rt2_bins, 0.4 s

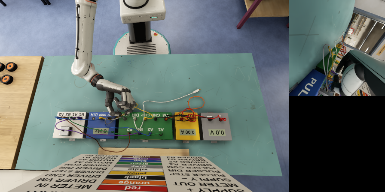R 842 -105 86, 95 13 -27, -14 99 -3, 1, tips 24 50 155, 26 84 157, 9 62 106, -14 57 94, -30 55 85. Base. Camera 983 15 774, -32 -2 -95, 8 100 -5

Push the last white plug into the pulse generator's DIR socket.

0 102 127 143 130 130 128 247 128 126 128 127 130 128 128 128 128 128 128 128 128 128 128 128 128 128
